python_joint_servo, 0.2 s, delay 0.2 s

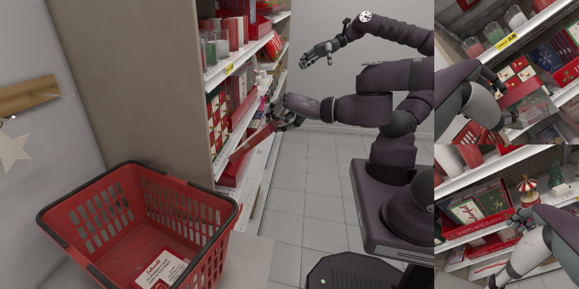R joints -33 -46 -34 108 -14 59 35, 369 -421 442, 30 76 -57, 90 -42 -9, 114, tips 15 -24 137, 21 109 141, 4 109 141, -13 110 136, -28 111 118. L joints -11 -28 9 135 69 -9 -81, 475 144 386, 67 -17 -72, -71 14 -69, 8, tips 15 -25 139, 15 -59 140, 7 -37 65, -9 -37 58, -23 -35 52. Torso joints 529. Camera 391 808 694, 33 -81 -49, -94 -33 -8
right.servo_j([-0.582, -0.803, -0.587, 1.886, -0.236, 1.028, 0.607])
right.gripper.move(0.114)
right.move_thumb(0.015, -0.024, 0.137)
right.move_index(0.021, 0.109, 0.141)
right.move_middle(0.004, 0.109, 0.141)
right.move_ring(-0.013, 0.110, 0.136)
right.move_little(-0.028, 0.111, 0.118)
left.servo_j([-0.186, -0.492, 0.162, 2.357, 1.196, -0.162, -1.408])
left.gripper.move(0.008)
left.move_thumb(0.015, -0.025, 0.139)
left.move_index(0.015, -0.059, 0.140)
left.move_middle(0.007, -0.037, 0.065)
left.move_ring(-0.009, -0.037, 0.058)
left.move_little(-0.023, -0.035, 0.052)
torso.move(0.529)

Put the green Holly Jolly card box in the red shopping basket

right.servo_j([-0.580, -0.803, -0.586, 1.887, -0.237, 1.027, 0.608])
left.servo_j([0.066, -0.554, -0.015, 2.188, 1.060, 0.311, -1.433])
left.gripper.move(0.000)
left.move_thumb(0.019, -0.062, 0.125)
left.move_index(0.020, -0.026, 0.122)
left.move_middle(0.007, -0.037, 0.066)
